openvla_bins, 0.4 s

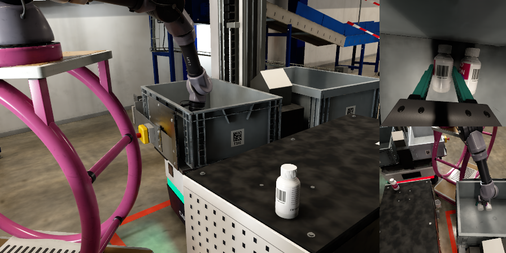R 9 66 1343, -13 96 23, -42 -26 87, 44. Camera 1073, -5 -95 -31

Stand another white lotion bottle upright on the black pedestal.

130 72 112 128 128 128 121
